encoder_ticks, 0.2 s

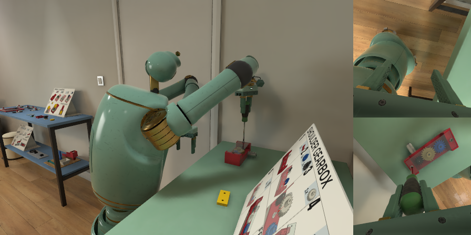R joints 143 6 -109 63 -92 116 -93, 591 -34 218, 0 -1 -100, -96 -29 1, 29. L joints 132 12 -103 138 124 -81 3, 308 36 30, -1 1 -100, 63 -78 -1, 75. Torso joints 148. Base. Camera 12 -831 399, 27 94 -22, 96 -28 -2
3672,2114,813,2765,996,3364,992,29,3549,2186,877,3615,3462,1122,2080,75,148,0,0,2048

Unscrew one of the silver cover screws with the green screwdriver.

3670,2117,812,2774,998,3352,655,20,3549,2186,877,3614,3462,1121,2079,75,147,0,0,2048
